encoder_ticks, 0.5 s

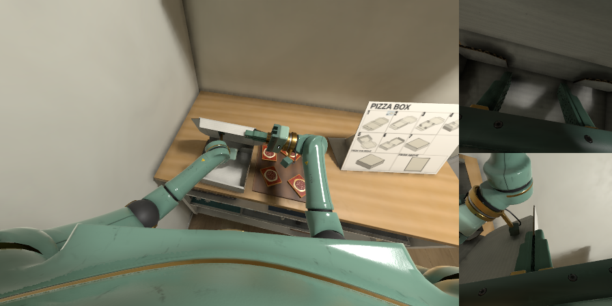R joints 12 1 0 94 116 -95 -148, 444 -44 1106, 20 98 0, -18 4 98, 2. L joints 22 4 -42 79 16 -70 54, 511 35 900, 59 -12 -80, -19 -98 1, 68. Torso joints 487. Base. Camera 96 3 1512, 55 3 -83, 5 -100 0
2186,2055,2052,3113,3370,971,365,2,2304,2090,1565,2946,2230,1248,2663,68,487,0,0,2048

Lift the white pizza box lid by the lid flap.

2203,2055,2050,3079,3380,966,354,0,2304,2088,1564,2941,2228,1245,2663,68,487,0,0,2048
